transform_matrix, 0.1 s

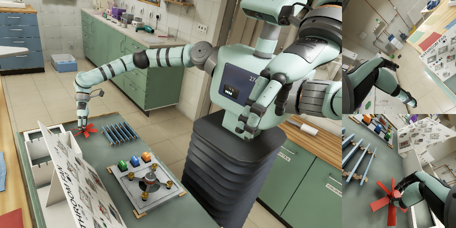R 483 -471 900, 0 0 -100, 57 82 0, 21, tips 13 22 105, 17 54 105, 4 55 105. L 511 266 1368, 0 0 -100, -100 0 0, 81, tips 13 10 103, 18 -89 104, 3 -90 105. Base. Camera 797 367 1512, -62 -60 -51, -75 65 14
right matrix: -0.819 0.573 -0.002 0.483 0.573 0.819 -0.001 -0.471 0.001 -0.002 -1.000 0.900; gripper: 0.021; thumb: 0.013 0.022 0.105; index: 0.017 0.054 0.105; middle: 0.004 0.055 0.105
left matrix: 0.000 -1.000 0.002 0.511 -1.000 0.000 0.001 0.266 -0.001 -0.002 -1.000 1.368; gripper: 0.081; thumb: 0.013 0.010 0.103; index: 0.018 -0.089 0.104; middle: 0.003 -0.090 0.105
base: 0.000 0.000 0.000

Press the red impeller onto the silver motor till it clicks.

right matrix: -0.820 0.572 -0.002 0.477 0.572 0.820 0.002 -0.435 0.003 0.000 -1.000 0.910; gripper: 0.005; thumb: 0.015 0.043 0.098; index: 0.017 0.041 0.100; middle: 0.004 0.047 0.102
left matrix: 0.000 -1.000 0.002 0.511 -1.000 0.000 0.000 0.266 0.000 -0.002 -1.000 1.368
